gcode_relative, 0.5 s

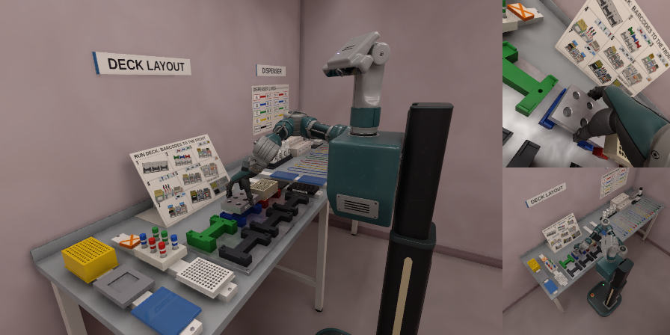R 439 48 85, -3 -5 -100, 100 2 -3, 80, tips 14 11 128, 24 105 123, 6 106 125, -10 43 56, -22 42 51. Base. Camera -82 761 489, 53 -79 -30, -84 -55 -4

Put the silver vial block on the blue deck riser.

G91 G1 X-0.5 Y0.3 Z-6.3 A-0.6 B0.1 C0.1 S65.3
